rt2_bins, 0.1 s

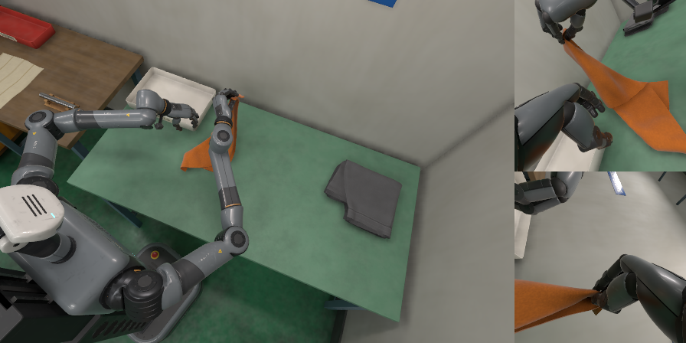R 775 46 291, 92 5 -39, 18 82 54, 0, tips 17 36 124, 24 52 125, 6 53 125, -13 47 121. L 626 170 157, 3 -1 -100, -88 48 -3, 41, tips 17 -18 123, 26 -75 125, 6 -75 125, -15 -76 121. Base. Camera 198 -420 1162, 39 20 -90, 59 -81 8

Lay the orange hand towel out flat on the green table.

0 129 128 128 131 131 136 255 128 128 128 128 128 128 128 128 128 128 128 128 126 118 124 128 129 115 147 128 128 128 128 128 128 128 128 128 128 128 128 128 128 128
